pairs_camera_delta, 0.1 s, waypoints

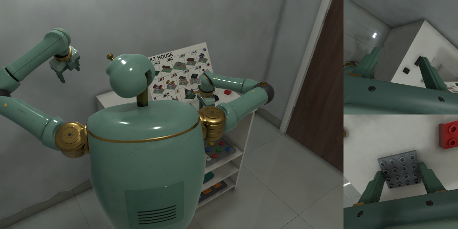R 172 -6 1505, -2 79 61, -39 -57 72, 63. L -432 -172 1204, -11 45 89, 60 -68 42, 73. Base. Camera 926, 2 -79 -61

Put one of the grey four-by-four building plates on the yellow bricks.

R: position x=-9 y=-24 z=-18 rotation rx=+0.1 ry=+0.0 rz=+0.0 grip=-10 | L: position x=+0 y=+0 z=+1 rotation rx=-0.1 ry=+0.7 rz=+0.5 | base forward=+0 left=+0 turn_left=+0.1
